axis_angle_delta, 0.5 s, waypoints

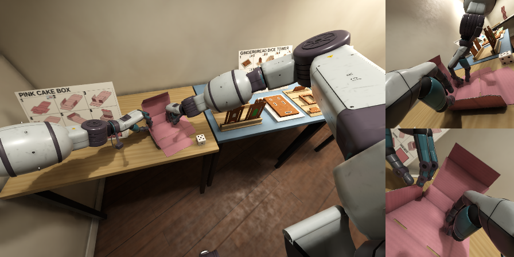R 746 -95 25, 16 7 -99, 90 39 17, 9, tips 21 44 153, 30 73 154, 6 73 155. L 699 52 79, 29 -36 -88, -56 69 -47, 8, tips 23 -47 151, 30 -75 154, 6 -76 155. Base. Camera 147 -24 642, 62 -20 -76, -31 -95 0

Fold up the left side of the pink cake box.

right position: 0.1 -0.1 -1.1; rotation: -0.03 -0.87 -0.49 0.2; gripper: 1.8; thumb: 0.1 -0.9 0.3; index: 0.0 0.0 0.0; middle: 0.0 0.0 0.0
left position: 0.2 0.0 -0.4; rotation: -0.11 0.97 0.20 0.1; gripper: 2.0; thumb: -0.2 1.2 0.3; index: 0.0 0.1 0.0
base: 0.0 0.0 0.0
